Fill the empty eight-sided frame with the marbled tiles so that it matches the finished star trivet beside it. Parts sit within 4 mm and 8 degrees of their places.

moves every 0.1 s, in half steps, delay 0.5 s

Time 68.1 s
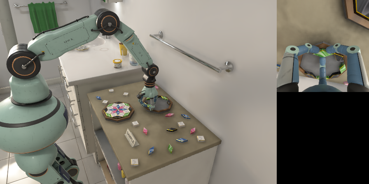C531 R512683502500600499471501596022t500481632i516509631m482509632e462553480

Ri495499498m507497497
R499500499t500501500i498500499m502499499
Rt500499500i501501500m499501500
Rt500497500i503502500m497502500
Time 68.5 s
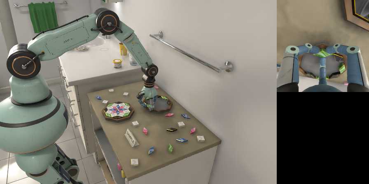C531 R512683502500600499471501596022t500481631i516509631m482510632e462553480

R500500500t500495500i504502500m497502500
R500494500
R501488499t500499500
R505484494t500499501m501500500
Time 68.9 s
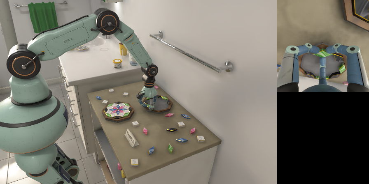C531 R512683502500600499471501596023t500481631i516509632m481510632e462553479

R513480485500502500500i501501501
R526478462500504500500i501501501
R538482437500506500500
R550490415500510500500
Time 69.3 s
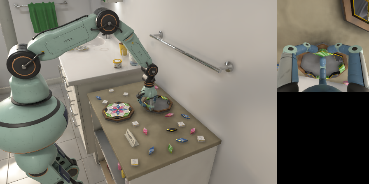C531 R512682501500600499471501596031t500477631i520511632m478512633e461552479

R556496402500512500500
R561498399500510500500
R566500403500510500500
R561510409500510500500
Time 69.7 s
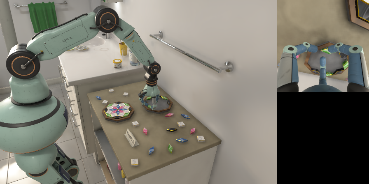C531 R517677493500600499474501597032t500476632i520512632m479512632e463550474

R552518418500510500500
R542524438499508499500
R530528457499506499500
R514522478
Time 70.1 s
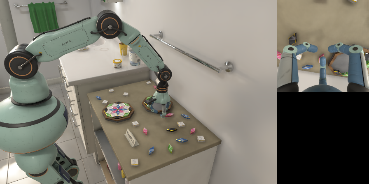C531 R531677472500600500482500598032t500476632i521512632m479512632e469555461

R504514490
hold
R497502500
R499502501
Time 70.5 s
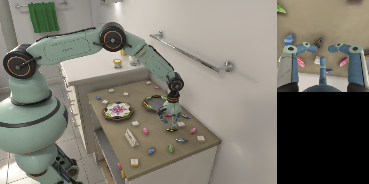C531 R540682458499600500488500599032t500476632i521512632m479512632e473565452

hold
hold
hold
R500506500500502500500
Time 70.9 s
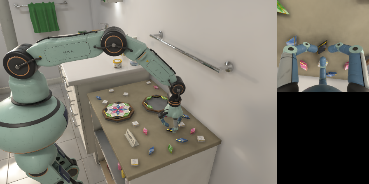C531 R541683456500600500488500599032t500476632i521512632m479512632e473566452

R500512500500504500500
R501514499
R501512499
R501510499
R500506500
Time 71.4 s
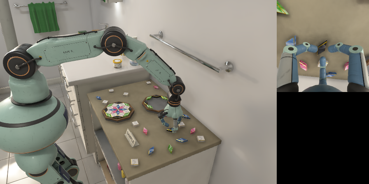C531 R541684456500600500489500599032t500476632i521512632m479512632e473567452

hold
Rt500505500i496498500m504498500
hold
Ri496498500m504498500
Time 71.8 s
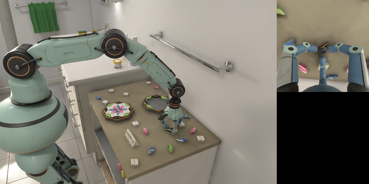C531 R541687456500600500490500600032t500476632i521512632m479512632e474569452

Rt500503500i496497500m504498500
Rt500500499i498499499m502499499
Rt500502498i496497497m504497497
R500502500t500504497i493496495m506495495
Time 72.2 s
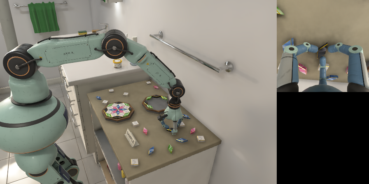C531 R541687456500600500490500600026t500480633i518511633m481511633e474570452

Rt500505497m506496496
Ri495496496
hold
Ri496495497m504495497
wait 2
R500492500
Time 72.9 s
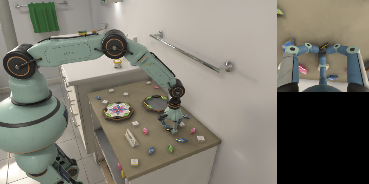C531 R541687456500600500490500600022t500480632i515510632m484510632e474570452

R500482500
R499472507i497494497m504494497
R495466517
R485466543500502500500
R475472569500504500500
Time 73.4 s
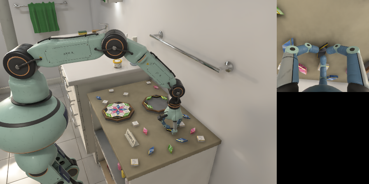C531 R541687456500600500490500600021t500480632i515510632m484510632e473569452

R467484594500506500500
R462494611500506500500
R458500618500506500500
R458502615501506501500
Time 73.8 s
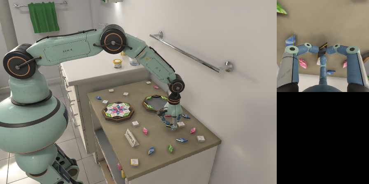C531 R539680461500600500491500600021t500479632i515509632m485510632e472562454

R468506592501506501500i498495497m502494497
R479512565
R490510534
R496506513
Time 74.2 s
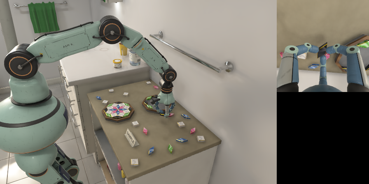C531 R531678484501600499495501600021t500479632i515509632m485510632e468557468

hold
hold
hold
R501502501500502500500
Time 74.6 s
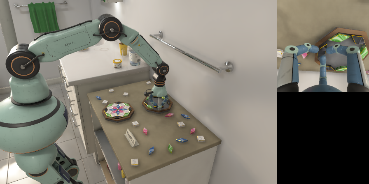C531 R525680499500600499498501600021t500479632i515509631m485509632e465559476

R501504501i499494498m502494497
R500506500
R500508500
R500510500
R499510499
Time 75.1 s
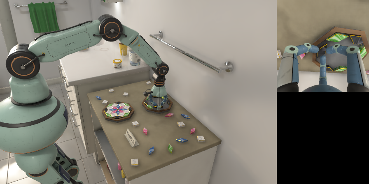C531 R525680500500600500498500600021t500479632i515509631m485509632e465559476

R499508499
R499506499
R500504497
R500502494
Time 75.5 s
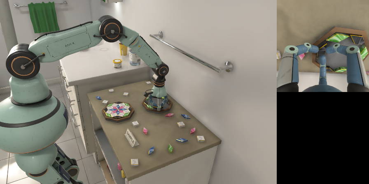C531 R526681500500600500499500600022t500479633i516508632m484509632e466561476

R500500494
R500498494
hold
Rt500508496
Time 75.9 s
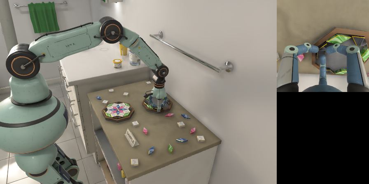C531 R525683499500600500499500600022t500479633i516508632m484509632e466562476

hold
Rt500506496
Rt500505497i498496498m502496498
Rt500501499i499499499m501498499
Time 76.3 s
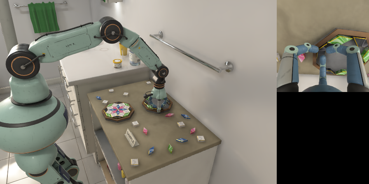C531 R525683499500600500499500600022t500479632i516509632m484509632e466561476

Rt500499500i501501500m499501500
Rt500496500i503502500m497502500
R500498497i504502500m496502500
R500492500
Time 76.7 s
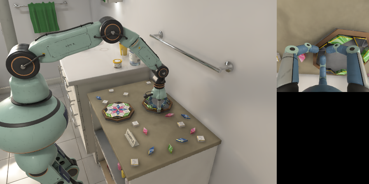C531 R525683498500600500499500600022t500479633i516508632m484509632e466561476

R501486499500502500500i503502500m497501500
R502478486500510500500
R504472466500522500500
R507474436500538500500
R508480410500552500500
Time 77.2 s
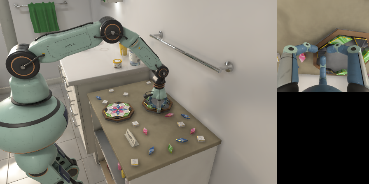C531 R525683498500600500499500600029t500476633i519510632m481511632e466560476

R513488390500562500500
R517496380499568501500
R518500376499572501500
R518500376500574500500
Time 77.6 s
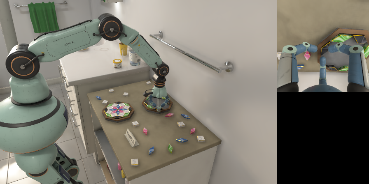C531 R526678493500600500511500599032t500475632i521512632m479512632e466555471

R516500375500574500500
R514504378499572501500
R515514379499570501500
R517524389499564499500
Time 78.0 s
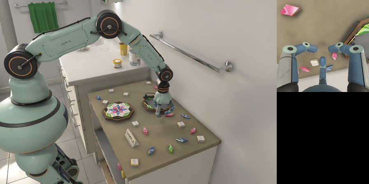C531 R529676468500600500557500582033t500475632i521512632m479512632e468552457

R512528412499552499500
R507526439499536499500
R501520466499518499500
R501514487499506499500
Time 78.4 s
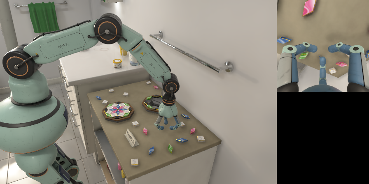C531 R533676441499600500592501539033t500475632i521512632m479512632e470555441

hold
R500502500500500500500
R500502500
hold
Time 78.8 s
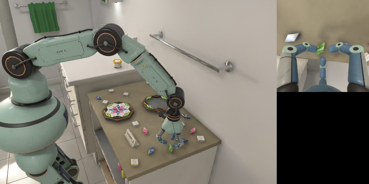C531 R535682423499600500600501505033t500475632i521512632m479512632e472561433

hold
hold
R500506497
R500512497500498500500
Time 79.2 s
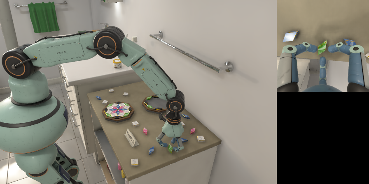C531 R535683422500600500600500504033t500475632i521512632m479512632e472562432

R500516497
R500516500
R500512500
hold
R499502499
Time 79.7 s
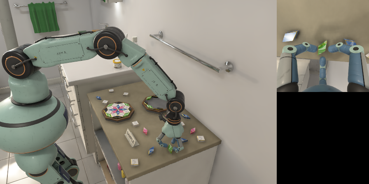C531 R535684422500600500600500504033t500475632i521512632m479512632e472563432

Rt500506500i496498500m504498500
hold
Rt500505500i496498501
Rt500501500i496498500m504498500
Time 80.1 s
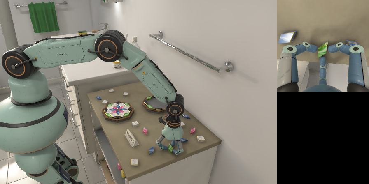C531 R535687422500600500600500504033t500475632i521512632m479512632e473565432

Rt500499499i499499499m501500499
Rt500502498i497497497m504498498
Rt500505497i494496496m506497496
Ri494496496m506496497
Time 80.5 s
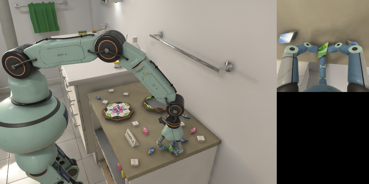C531 R535687422500600500600500504025t500480633i518511632m482510632e473565432

Rt500506497i494495496
Rm504495497
R499494501
R500484503m503495497
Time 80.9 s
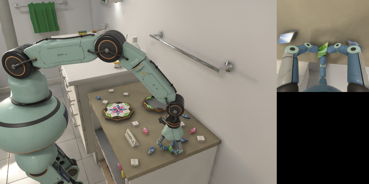C531 R535687422500600500600500504023t500480632i517510632m484510632e473565432

R502472507
R502464515500504500500
R502462540500512500500i497494497m503494497
R503464565500518500500
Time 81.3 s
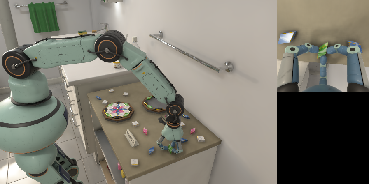C531 R535687422500600500600500504021t500480632i515510631m486510631e473565432

R505472590500526500500
R504480609501532501500
R506488619501534501500
R506496619500536500500i498493497m502494498
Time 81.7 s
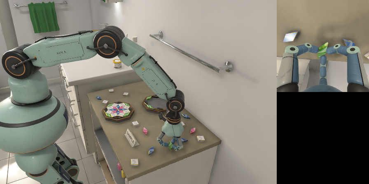C531 R535681424500600500600500502021t500480632i515511631m486510631e471559435

R505498623500536500500
R503494624500536500500
R502496626500536500500
R505502620501534501500
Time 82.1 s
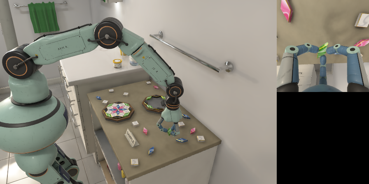C531 R536675446500600500598500481021t500479632i515510631m485509631e471556447

R503506616503534500500
R503508607501532499500
R503512586501524499500
R503520562500516500500
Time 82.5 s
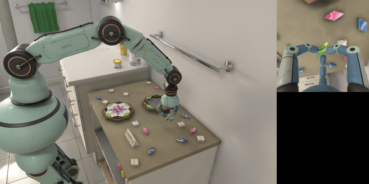C531 R537674473500600500589500455021t500479633i515510631m486509632e469559462

R503518530500508500500
R501512511501504499500
R501506501
R501506499
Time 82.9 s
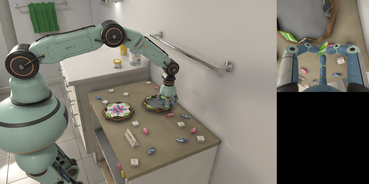C531 R537676498500600500575500434021t500479633i515510631m485509632e468568474

hold
hold
hold
R500502497500496500500
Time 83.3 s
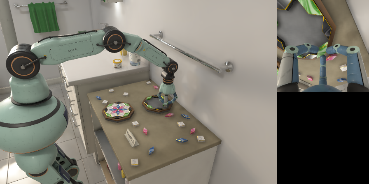C531 R538679504500600500571500430021t500479633i515510631m485509632e468572477

R500506497500492500500t500507496i499493498m501494498
R501508499
R503508500
R500508500
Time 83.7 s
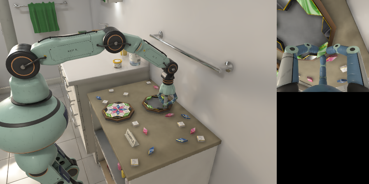C531 R538679504500600500571500430021t500479633i515510631m485509632e468572476

R499510499
R499510499
R501508499
R501504499
